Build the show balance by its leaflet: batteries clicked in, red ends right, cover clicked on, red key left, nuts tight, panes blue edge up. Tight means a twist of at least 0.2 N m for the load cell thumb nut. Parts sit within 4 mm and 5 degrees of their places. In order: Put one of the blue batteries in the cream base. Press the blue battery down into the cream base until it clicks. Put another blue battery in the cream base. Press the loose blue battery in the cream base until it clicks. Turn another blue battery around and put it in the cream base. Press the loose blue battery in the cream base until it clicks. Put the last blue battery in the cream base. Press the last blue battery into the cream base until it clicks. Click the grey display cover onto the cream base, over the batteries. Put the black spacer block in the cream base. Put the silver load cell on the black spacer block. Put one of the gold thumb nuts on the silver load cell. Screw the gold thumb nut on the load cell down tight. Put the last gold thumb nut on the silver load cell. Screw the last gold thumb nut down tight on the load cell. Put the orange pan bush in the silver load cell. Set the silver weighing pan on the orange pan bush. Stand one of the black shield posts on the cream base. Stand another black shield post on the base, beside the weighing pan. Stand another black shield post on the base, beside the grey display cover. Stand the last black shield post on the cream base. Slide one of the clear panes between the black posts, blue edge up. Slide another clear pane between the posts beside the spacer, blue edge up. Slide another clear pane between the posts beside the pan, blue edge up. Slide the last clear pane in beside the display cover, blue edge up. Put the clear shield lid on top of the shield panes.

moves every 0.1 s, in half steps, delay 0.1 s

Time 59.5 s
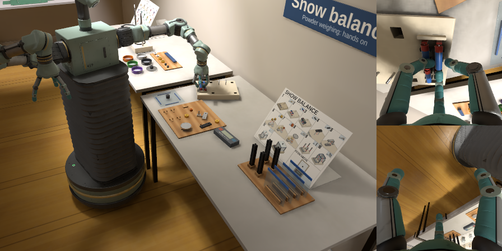C536 R355682563500600500576500565142t500418647i571541647m429541647e289645559 L523743707499599513418507443023t500521646i517490645m485491645e487669757

L499492503496500499500i507496503m492496503
L499476504487502500500
L500466500480502499500t500494500i499500502m500500502
L500464494478502499500i495502500m505503500
L500474483485500499500t500494500i493504499m506504499
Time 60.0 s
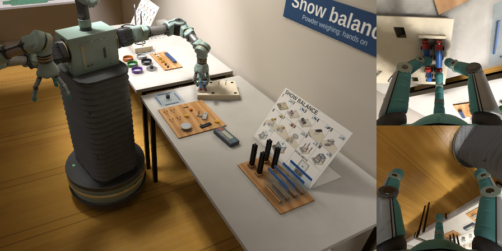C536 R355682563500600500576500565142t500418647i571541647m429541647e289645559 L524739707500600505417503444028t500518647i521488648m480489648e484669762

L501486474t500494500i494504499m506503499
L501494474t500494500i495503500m505503500
L500498483t500494500i495503500m505502500
L498502494t500494500i495503500m505503500
L498508501t500494500i495503500m505503500
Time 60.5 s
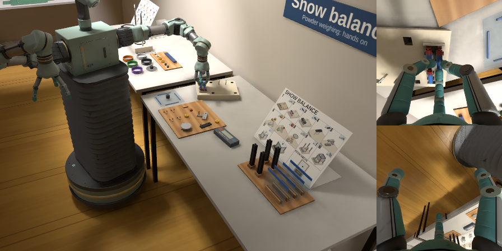C536 R355682563500600500576500565142t500418647i571541647m429541647e289645559 L524737702500600501417500443009t500509647i513493647m488493647e486669760

L498516501i495503500m505503500
L498520501i495503499m505503499
L498522501i494503499m506503499
L498524501t500495497i494503497m505503497
L499524503m505503497
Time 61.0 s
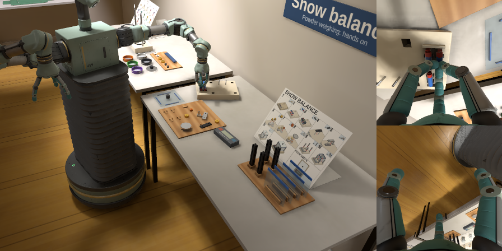C536 R355682563500600500576500565142t500418647i571541647m429541647e289645559 L524741702500600501417501444000t500506648i508495648m493496647e486669759

Li494503496
Lt500491496i492505495m508505496
hold
hold
L501494502
L499478498498496501500t500493497i493505496
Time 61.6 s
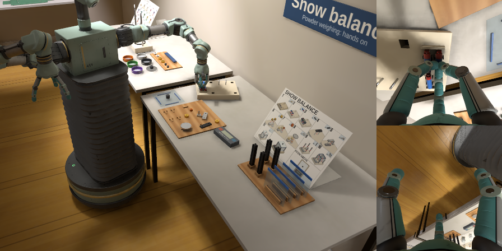C536 R355682563500600500576500565142t500418647i571541647m429541647e289645559 L524742702500600501418501443000t500505647i507495647m493495646e486669759

L503474484497480499500t500506500i504499499m496499500
L502476465499460498500t500525502i524487502m476487502e516484473
Re500496500 L503486442500434500500t500541501i534481501m465481501e531476449
L504494422500414500500t500540499i535480500m465480500
L508500410500400500500t500527497
